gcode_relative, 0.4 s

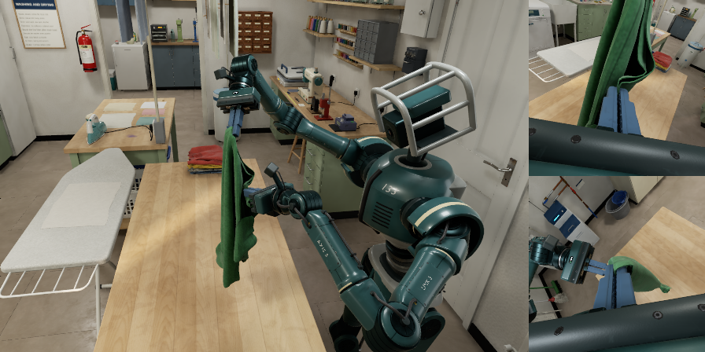R 533 -71 1451, 22 68 -70, 83 -51 -23, 2. L 500 6 1305, 49 -83 -28, -86 -51 0, 2. Base. Camera 622 845 1790, -17 -87 -46, -98 18 2

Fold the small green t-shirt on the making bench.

T1 G91 G1 X-4.6 Y-26.4 Z-19.7 A-1.1 B-4.3 C9.0 S0.0
T2 G91 G1 X-2.8 Y33.8 Z22.5 A7.5 B3.3 C-7.5 S0.1
